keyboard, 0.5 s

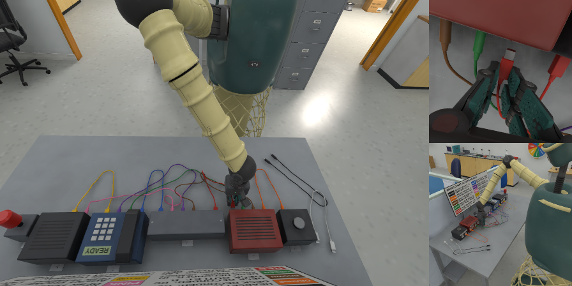R 116 729 323, 0 100 1, -100 0 -4, 15. Base. Camera 1593, 5 77 64, 100 -6 0

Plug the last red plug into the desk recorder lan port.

> f2 s9 x15
